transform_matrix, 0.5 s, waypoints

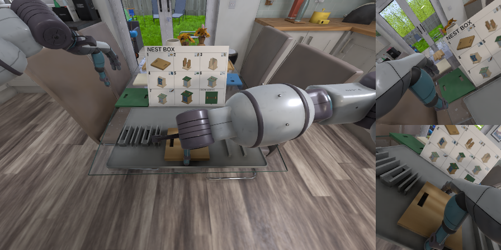R 594 6 17, 3 0 -100, 100 1 3, 119, tips 22 -30 143, 30 144 145, 6 144 146. L 825 332 206, 18 -1 -98, -98 5 -18, 90, tips 21 -2 153, 30 -113 155, 6 -113 155. Base. Head 0 46. Camera 258 0 471, 70 0 -72, 0 -100 0
right matrix: -0.010 0.999 0.031 0.594 1.000 0.010 0.003 0.006 0.002 0.032 -1.000 0.017; gripper: 0.119; thumb: 0.022 -0.030 0.143; index: 0.030 0.144 0.145; middle: 0.006 0.144 0.146
left matrix: -0.056 -0.983 0.176 0.825 -0.998 0.054 -0.012 0.332 0.002 -0.177 -0.984 0.206; gripper: 0.090; thumb: 0.021 -0.002 0.153; index: 0.030 -0.113 0.155; middle: 0.006 -0.113 0.155
base: 0.000 0.000 0.000
head: 0.001 0.802

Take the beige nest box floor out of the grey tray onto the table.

right matrix: -0.011 1.000 0.025 0.594 1.000 0.011 0.002 0.006 0.002 0.025 -1.000 0.026; thumb: 0.021 -0.017 0.148; index: 0.030 0.131 0.150; middle: 0.006 0.136 0.148
left matrix: -0.055 -0.983 0.177 0.825 -0.998 0.054 -0.013 0.332 0.003 -0.178 -0.984 0.206; middle: 0.006 -0.114 0.155
